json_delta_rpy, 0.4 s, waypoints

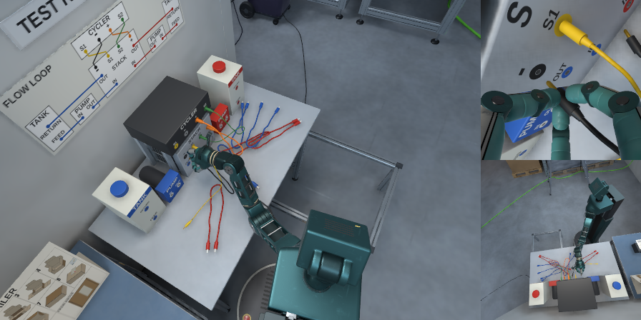R 437 523 978, 16 65 -74, -18 -72 -67, 9, tips 0 -9 148, 13 7 151, -12 7 151. Base. Camera -106 102 2055, 47 18 -86, 25 -96 -6

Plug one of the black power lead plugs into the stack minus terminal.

{"arm": {"position": {"x": 4.4, "y": 16.7, "z": 0.6}, "rotation": {"roll": 0.8, "pitch": 0.6, "yaw": 0.0}, "grip": 0.04, "thumb": {"thumb_x": 0.0, "thumb_y": 3.3, "thumb_z": -1.7}, "index": {"index_x": -28.0, "index_y": -8.0, "index_z": -18.0}, "middle": {"middle_x": 28.0, "middle_y": -8.0, "middle_z": -18.0}}, "base": {"forward": -0.1, "left": 0.0, "turn_left": 0.0}}
